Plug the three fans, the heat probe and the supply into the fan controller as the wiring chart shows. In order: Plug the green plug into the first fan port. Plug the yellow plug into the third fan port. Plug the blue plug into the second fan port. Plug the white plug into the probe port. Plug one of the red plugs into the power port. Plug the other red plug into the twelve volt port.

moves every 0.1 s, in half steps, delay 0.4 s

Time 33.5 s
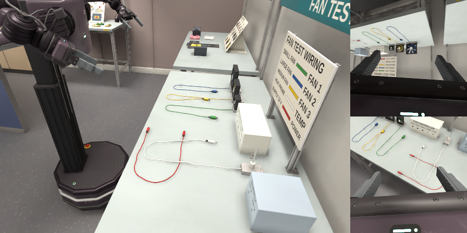C533 R442565411574559531543492410110e329556421 L435577637568561459554495584110e313538642

hold
B501498500
B502492499
R501500498 B504484498
L502498494 B506476497
B508468497
B510461496
B512455496
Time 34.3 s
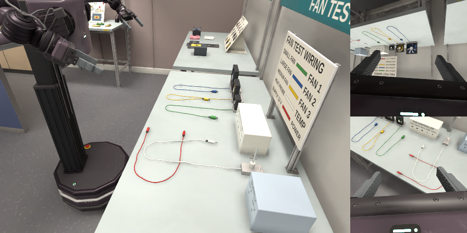C533 R442564410575559530543492410110e330556419 L436577635568561459554496584110e314538641

B513449495
B514445494
B515441494
B516438494
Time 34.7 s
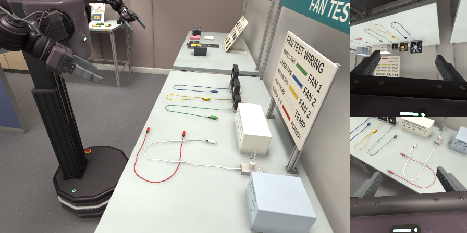C533 R447565394575559530542492410110e334556407 L443577619568561458555495583110e320538628

B516436493
B516435493
B516435493
B516437494
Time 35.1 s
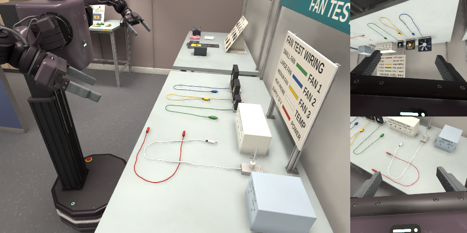C533 R454565368575559528541492409110e340556384 L453577594567561457557495582110e330538606

B516439494
B515442494
B514446494
B513450495
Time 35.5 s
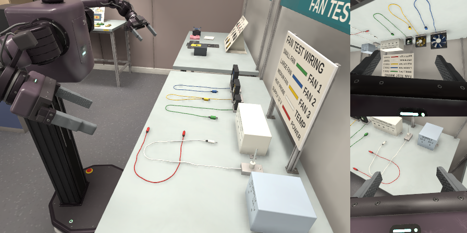C533 R461565338576559527539492408110e348556356 L465577563566561456559495581110e342538579

B511456495
B510463496
B508470497
B506477498
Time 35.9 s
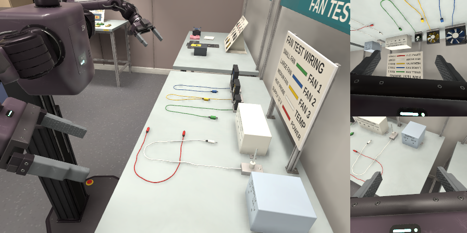C533 R467565311576559526537492408110e354556331 L475577537565561455560495580110e353538554

B504485498
B502493499
hold
hold
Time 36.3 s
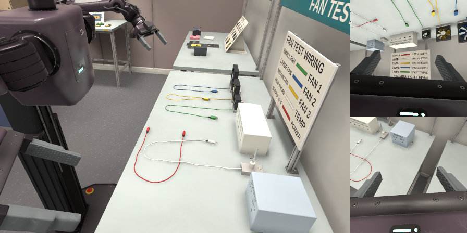C533 R470565295577559525536492407110e358556315 L481577520565561454561495579110e360538537

hold
hold
hold
L507506492491492508460
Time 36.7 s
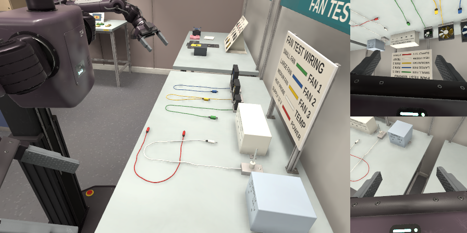C533 R471565293577559525536492407110e359556311 L482577518565561454561495579110e361538533

L514514488482480518460
L523524480471470527460
L529530473463460533500
L534534471459456538500
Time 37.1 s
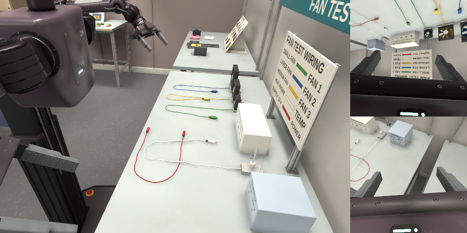C533 R470565293577559525536492407110e359556311 L482577518564561454560496580110e361538533

L534534471459454540460
L533534468461452540460
L533534468461450538463
L533534468463448539500
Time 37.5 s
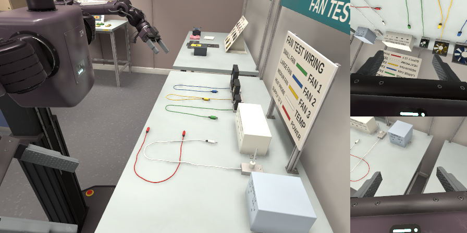C533 R470565293577559525536492407110e359556311 L488583512562564455536528589091e367540538

L535532469463448539500
L535532469465448540500
L535532469466446538500
L535532467468444536500
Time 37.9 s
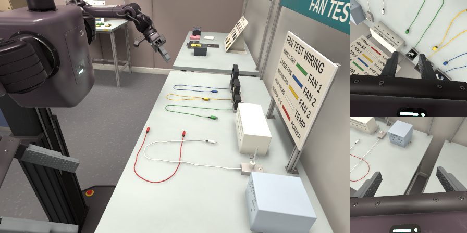C533 R471565293577559525536492407110e359556311 L496591505558569457490559580033e379542544

L533534466470444537500
L535532467470442537500
L535530467471440535500
L535532467473440534500
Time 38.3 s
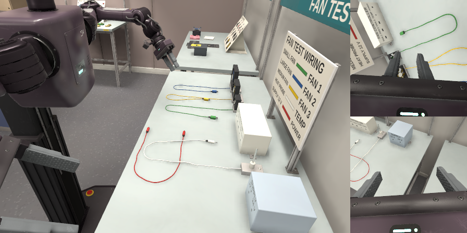C533 R471565293577559525536492407110e359556311 L504598498554574460444567549032e394544549

L535532467476438532500
L538530465477436528500e583510488
L538530465479434527500e583508481
L540528466480432525500
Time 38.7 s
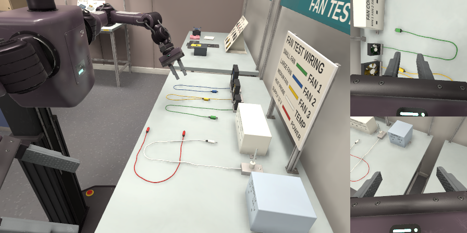C533 R471565293577559524536492407110e359556311 L512606491548580466415552503032e411547551

L540530466480432523500
L540530466482432519500
L540530466481430515500
L540528466482430511500
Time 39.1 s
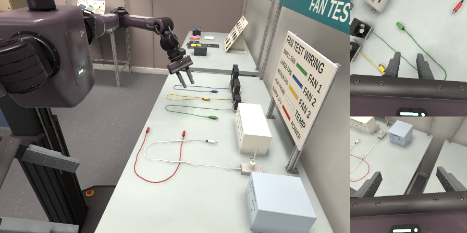C533 R471565293577559524536492407110e359556311 L521613483545586474417529453032e430550548

L537524467485436508500
L528518475488450505500
L517512484491468503500
L508504494496484501500
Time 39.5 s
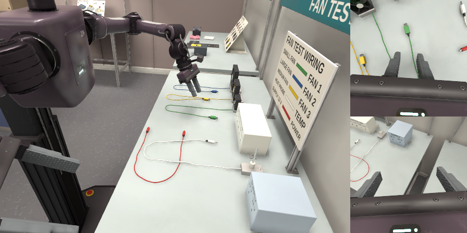C533 R471565292577559524536492407110e359556311 L531620475543589485451509414032e447555540

hold
hold
hold
hold
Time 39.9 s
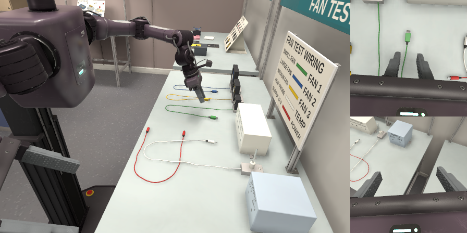C533 R471565292577559525536492407110e359556311 L537624470543590492481500402032e458558532

hold
L497498503
hold
L497498503
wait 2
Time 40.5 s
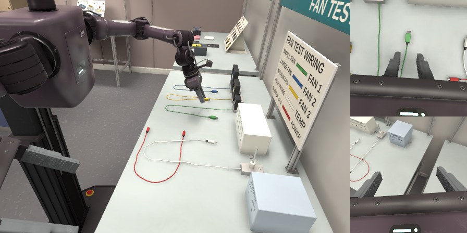C533 R471565292577559525536492407110e359556311 L537624470544590492482500402032e458558531

L510518501
L521536498500502500500
L530550497498504499500e513516483
L534556498498504499500e517514480
L534556498
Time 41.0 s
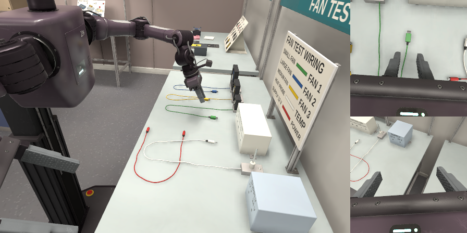C533 R471565292577559525536492407110e359556311 L537624470544590492482500402032e458558531

L530554497500504500500
L522542496
L515528498
L510520501
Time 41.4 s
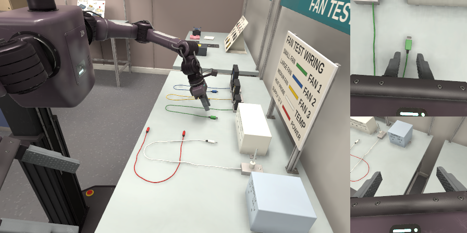C533 R471565292577559525536492407110e359556311 L544636469543590491479500402032e461561528

L508518500
L504510501
L500502500
hold
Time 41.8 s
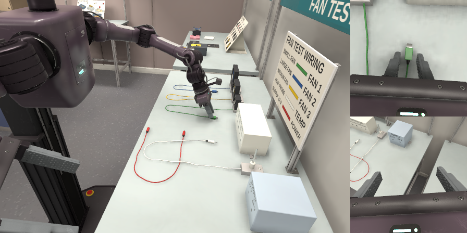C533 R471565292577559525536492407110e359556311 L549645468543590490478500402032e464565523

hold
L498498501500500500468
hold
hold
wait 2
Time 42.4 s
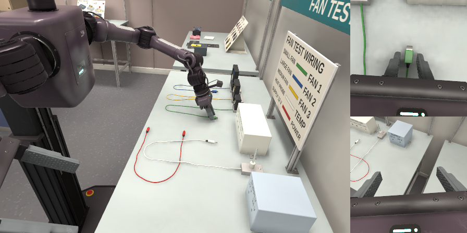C533 R471565292577559525536492407110e359556311 L550647468543590490478500402032e465567522

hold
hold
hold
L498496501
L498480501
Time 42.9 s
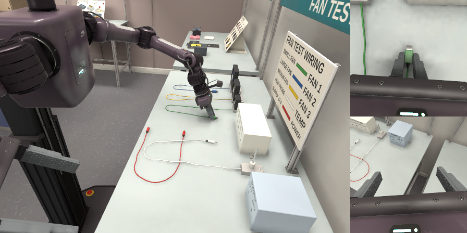C533 R471565292577559525536492407110e359556311 L550647468543590490478500402016e465567522

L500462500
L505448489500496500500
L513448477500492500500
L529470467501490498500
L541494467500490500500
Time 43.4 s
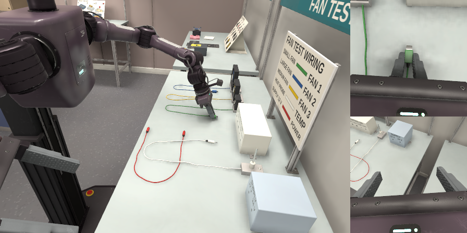C533 R471565292577559525536492407110e359556311 L550644468543590490478500402015e465566522

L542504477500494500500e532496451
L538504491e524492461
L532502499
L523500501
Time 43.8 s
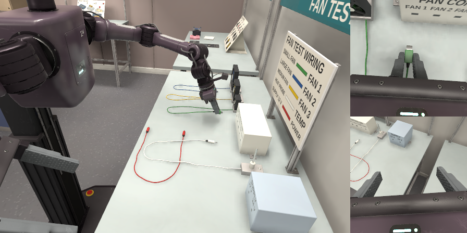C533 R471565292577559525536492407110e359556311 L555636462544590493484500401016e469563518

L513496500
hold
hold
hold
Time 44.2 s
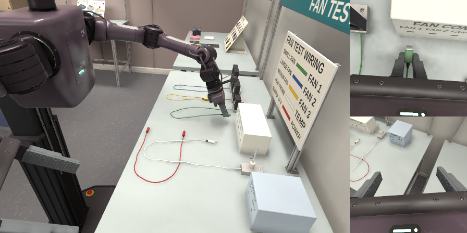C533 R471565292577559525536492407110e359556311 L564637460544590494486500401015e474563509

L508500502
L516502501
L519500499
L515498498
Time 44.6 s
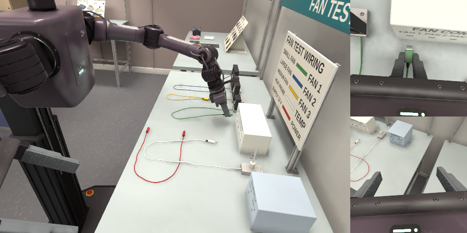C533 R471565292577559525536492407110e359556311 L565637459544590494485500401015e475562508

L513498500
L513498500
L513498500
L517500499
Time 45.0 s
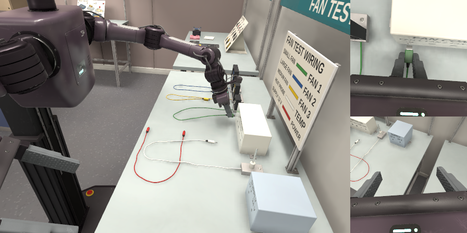C533 R471565292577559525536492407110e359556311 L569637459544590494485500401015e476562504

L521500498
L523500499
L519500499
hold
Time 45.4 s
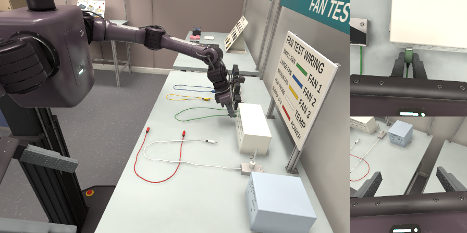C533 R470565292577559525536492407110e359556311 L571637459543590494485500401015e478562501

hold
hold
L506500502
L498500501
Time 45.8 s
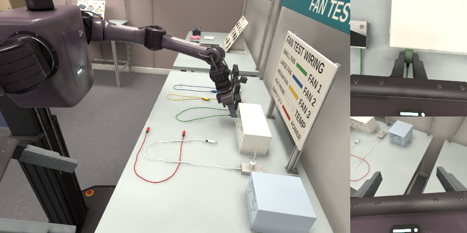C533 R470565292577559525536492407110e359556311 L572637459542591494485500401015e479562497

L498500501
L498500501
hold
hold
L498500501498500499517
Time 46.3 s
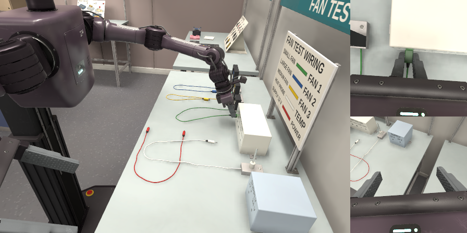C533 R471565292577559525536492407110e359556311 L572637459543590494486500401015e478562499

hold
hold
hold
hold
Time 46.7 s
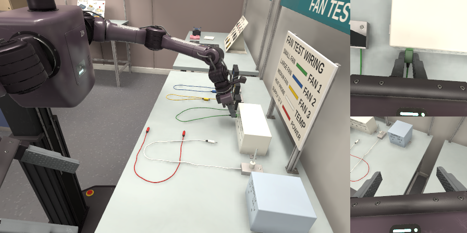C533 R471565292577559525536492407110e359556311 L572637459544590494486500401015e478562500

hold
L495494503
L488478505
L478460510
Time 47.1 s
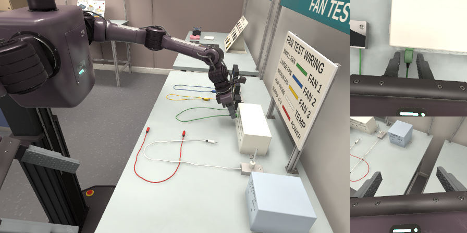C533 R471565292577559525536492407110e359556311 L572637459544590493486500401032e478562500

L465458527500502500500
L457466552500504500500
L453480573500506500500e461488574
L451494587500508500500e452488577
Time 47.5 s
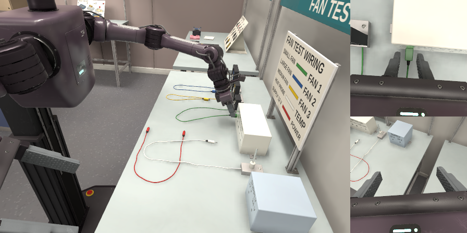C533 R471565292577559525536492407110e359556311 L571634459544590493486500401032e477562502

L451500594500508500500
L451500594500508500500
L451498592500510500500
L449500593500510500500
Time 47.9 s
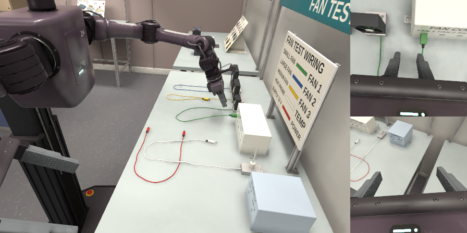C533 R471565292577559525536492407110e359556311 L561628472544589492482500402032e471559516

L449500593498508501500
L451500592498508501500
L454506589500508500500
L461512582500508500500
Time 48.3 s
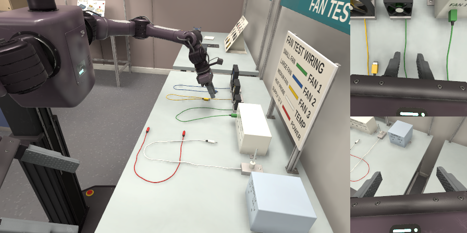C533 R471565292577559525536492407110e359556311 L551628492544589489475500403032e457558532

L482524551500508500500
L502532520500506500500
L506524502
hold
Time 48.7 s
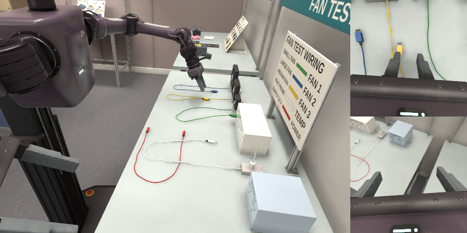C533 R471565293577559525536492407110e359556311 L541629512543589486470500405032e442556542

hold
hold
hold
hold
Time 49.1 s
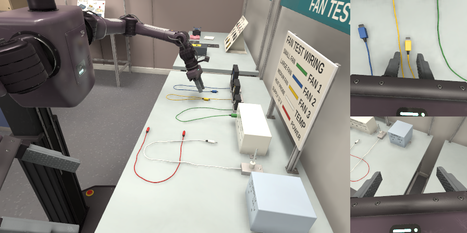C533 R471565293577559525536492407110e359556311 L541635517542589484466499406032e440557543

L507508498500492500492
L514518496500486500500e522502490
L519530493502488501500
L523536494
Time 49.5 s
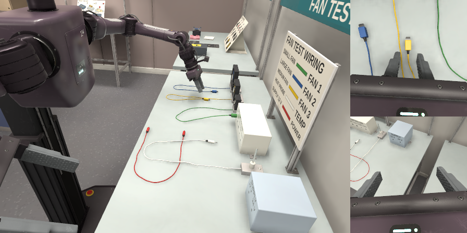C533 R471565293577559525536492407110e359556311 L540634517542589484466500406032e440557543

L516536494500498500500
L509526497
L507518498
L505514497
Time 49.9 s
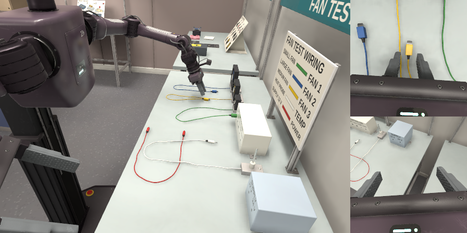C533 R471565293577559525536492407110e359556311 L544640516543590488474500404025e443558541

L502508499
hold
hold
hold
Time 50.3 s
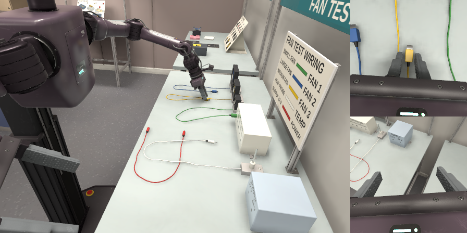C533 R471565293577559525536492407110e359556311 L547645515543590488474500403024e447561539

hold
L498498499500500500476
hold
hold
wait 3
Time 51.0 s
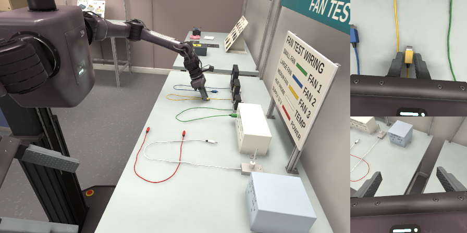C533 R471565293577559525536492407110e359556311 L547646515543590488474500403024e448562538

L498496501
L498478501
L499456498
L498440485
L500434466
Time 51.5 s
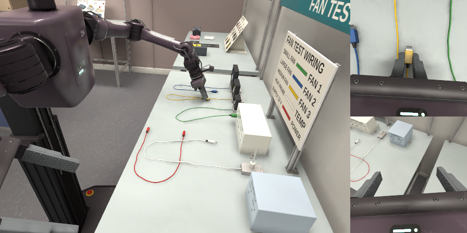C533 R471565293577559525536492407110e359556311 L547646515543590488474500403015e448562538

L502452438500496500500
L503478413500494500500
L505492401e537502474
L504498399500496500500e543502467
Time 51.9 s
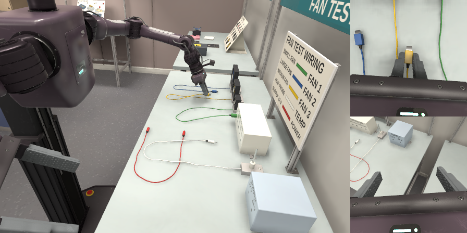C533 R471565293577559525536492407110e359556311 L547636512543590488474500403015e447559539

L503498401500494500500
L503498401500496500500
L503498401500496500500
L503500401500496500500
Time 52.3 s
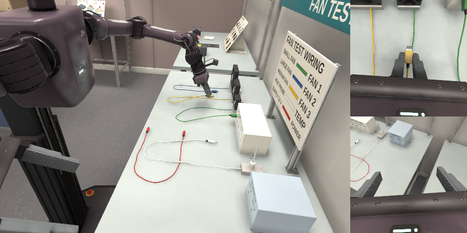C533 R471565292577559525536492407110e359556311 L548632493543590490477500403015e452559536

L503500401500496500500e546508443
L503498401501496498500e546504437
L502496402501494498500e543504434
L505500407e541504427
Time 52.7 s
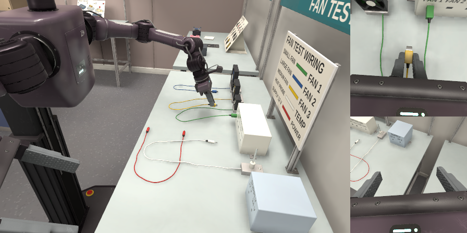C533 R471565292577559525536492407110e359556311 L549632471543590492481500402015e462561527

L512508424500498500500e534504431
L523514444500498500500
L532518470498498499500
L537520488
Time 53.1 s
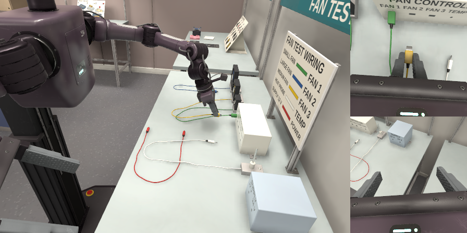C533 R471565292577559525536492407110e359556311 L551632448544590494485501401015e472562513

L537512496
L528504498
L515498500
hold
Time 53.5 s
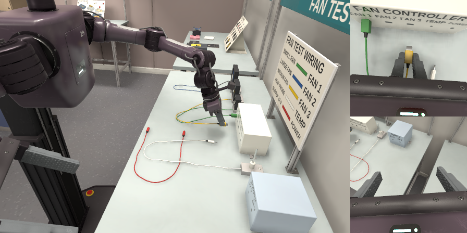C533 R471565292577559525536492407110e359556311 L557635438544590494486500401015e478563499

hold
hold
L506498502
L516498501
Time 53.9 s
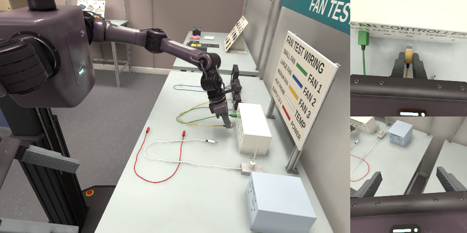C533 R471565292577559525536492407110e359556311 L562637437544590494486500401015e479564494

L519496499
L515498500
L513498500
L512498502
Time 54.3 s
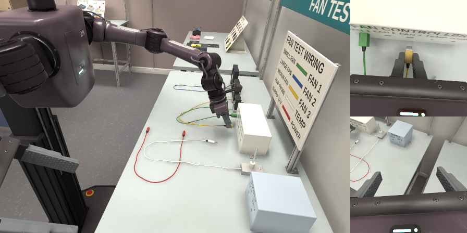C533 R471565292577559525536492407110e359556311 L563637437544590494486500401015e480563494

L513498500
L515498498
L519498499
L523498499
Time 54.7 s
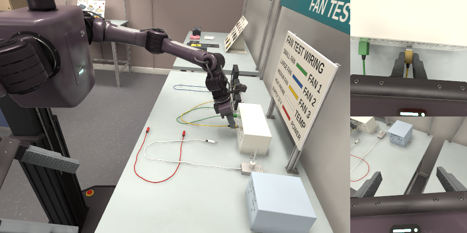C533 R471565292577559525536492407110e359556311 L567637437544590494486500401015e481563490

hold
L515498500
hold
hold
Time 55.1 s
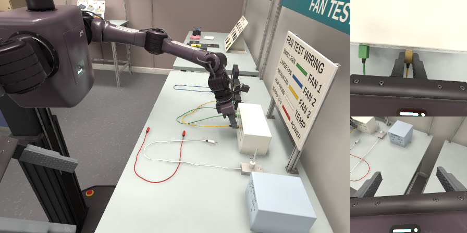C533 R470565292577559525536492407110e359556311 L569636436543590494486500401015e481562486

L506498502
L497498503
L495498503
hold
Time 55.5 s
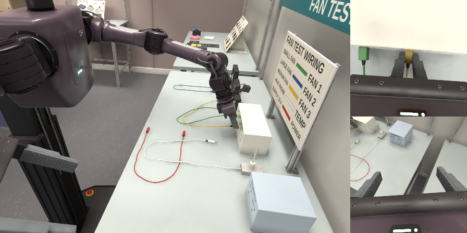C533 R470565292577559525536492407110e359556311 L569636436542591494486500401015e482562484

hold
hold
hold
hold
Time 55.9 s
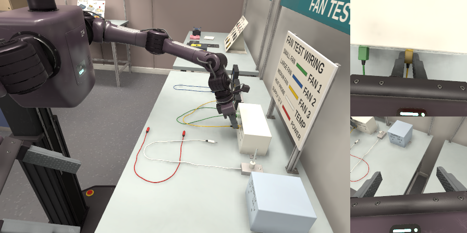C533 R471565292577559525536492407110e359556311 L569637436544590494486500401015e481563487

hold
L495496503
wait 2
L493496502
hold
